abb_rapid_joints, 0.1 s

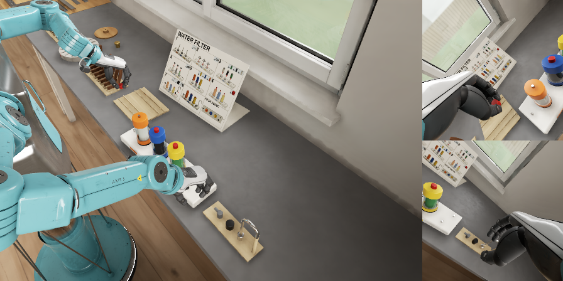R joints 26 115 -50 125 69 -24 41, 357 -466 264, -1 0 -100, 100 -1 -1, 33, tips 15 23 124, 24 71 125, 6 71 126. L joints 79 36 -85 131 41 -93 86, 409 92 257, 0 0 -100, -100 9 0, 8, tips 15 -35 124, 24 -56 125, 6 -60 125. Torso joints 382. Base. Camera 138 -854 948, 40 56 -73, 81 -58 0
T_ROB_R: MoveAbsJ [26.5,115.4,-49.6,125.3,68.6,-24.0,41.0], vmax, fine, tool0;
T_ROB_R: g_MoveTo 33.0;
T_ROB_R: Set_thumb [14.6,22.6,124.3];
T_ROB_R: Set_index [23.9,70.7,125.5];
T_ROB_R: Set_middle [6.2,70.5,125.5];
T_ROB_L: MoveAbsJ [78.6,36.2,-85.0,131.2,40.6,-93.5,86.0], vmax, fine, tool0;
T_ROB_L: g_MoveTo 7.9;
T_ROB_L: Set_thumb [15.1,-35.1,124.1];
T_ROB_L: Set_index [24.2,-56.5,125.0];
T_ROB_L: Set_middle [6.0,-59.6,124.9];
Set_torso [382.2];
Set_base [0.0,0.0,0.0];

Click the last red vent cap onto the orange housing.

T_ROB_R: MoveAbsJ [26.8,115.6,-49.9,125.7,68.0,-24.1,41.6], vmax, fine, tool0;
T_ROB_R: g_MoveTo 33.6;
T_ROB_R: Set_thumb [14.7,22.3,124.3];
T_ROB_R: Set_index [23.9,71.2,125.5];
T_ROB_R: Set_middle [6.1,71.3,125.5];
T_ROB_L: MoveAbsJ [78.5,36.5,-85.0,131.4,40.5,-93.4,86.0], vmax, fine, tool0;
T_ROB_L: g_MoveTo 0.0;
T_ROB_L: Set_thumb [16.5,-46.2,120.8];
T_ROB_L: Set_index [22.7,-50.7,123.0];
T_ROB_L: Set_middle [6.5,-53.7,122.2];
Set_base [7.4,-26.2,2.6];
